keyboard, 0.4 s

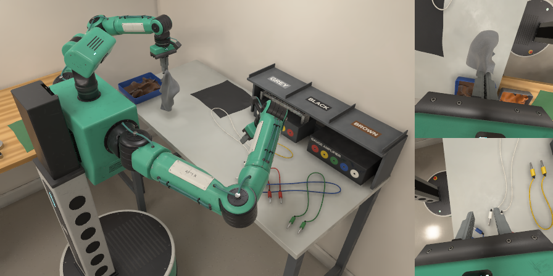R 155 890 1070, -33 86 39, 78 1 62, 40. L -197 808 1472, -1 100 0, -77 -1 -64, 2. Base. Camera 1891, 0 64 77, 100 0 0

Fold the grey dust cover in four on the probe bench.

L> d21 f39 s26 x2
